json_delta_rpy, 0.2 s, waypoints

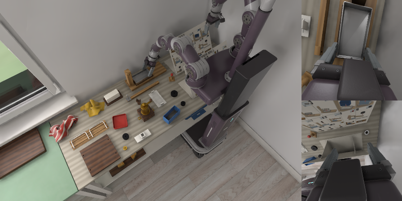R 351 -219 350, 0 0 -100, 0 -100 0, 94. L 520 283 60, -4 51 -86, 100 0 -5, 86. Base. Camera -407 756 1345, 45 -23 -86, -56 -82 -7

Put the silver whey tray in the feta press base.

{"right": {"position": {"x": 0.5, "y": 0.8, "z": -0.2}}, "left": {"position": {"x": -1.1, "y": 1.1, "z": -3.9}, "rotation": {"roll": -1.7, "pitch": -3.0, "yaw": 0.0}, "grip": 0.79}, "base": {"forward": 0.4, "left": -1.0, "turn_left": 0.0}}
